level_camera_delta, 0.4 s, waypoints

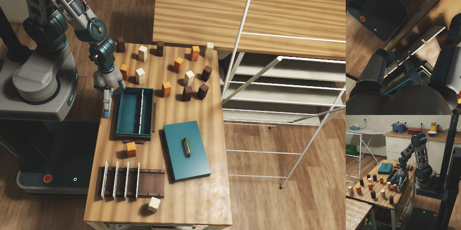R -172 963 642, 0 100 0, 100 0 -1, 16, tips 0 -18 157, 124 0 138, 0 17 157, -124 0 138. Base. Camera 1011, 9 87 49, 100 -10 0

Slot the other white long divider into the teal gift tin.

R500500500500500500491t500510499i503500497m500494500r498500497 B500500500
